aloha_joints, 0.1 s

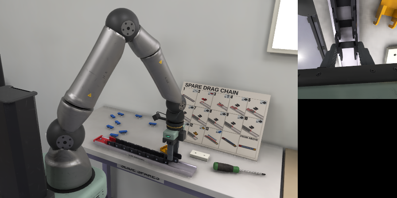R joints 48 23 14 125 -10 32 -115, 370 -236 58, 0 0 -100, 100 -3 0, 42. Torso joints 531. Base. Camera -469 -567 603, 83 45 -32, 48 -88 2
[0.837, 0.408, 0.248, 2.184, -0.177, 0.565, -2.005, 0.38, 0.531, 0.000, 0.000, 0.000]

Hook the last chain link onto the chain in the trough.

[0.831, 0.420, 0.244, 2.186, -0.183, 0.552, -1.997, 0.29, 0.531, 0.000, 0.000, 0.000]
